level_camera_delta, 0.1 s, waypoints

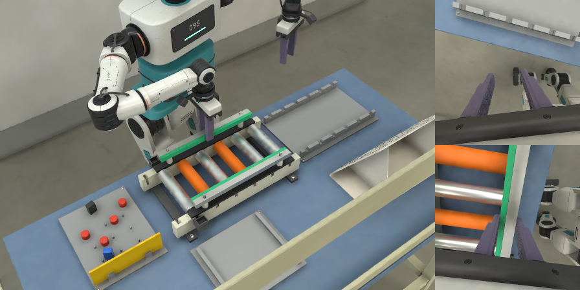R -63 1123 1084, 0 100 0, -56 0 83, 31. L 237 1089 1447, 0 100 0, -55 0 -83, 52. Base. Camera 1248, -2 74 68, 100 2 0

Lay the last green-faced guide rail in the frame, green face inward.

R500511500500500500490 L499500500500500500499 B500500500
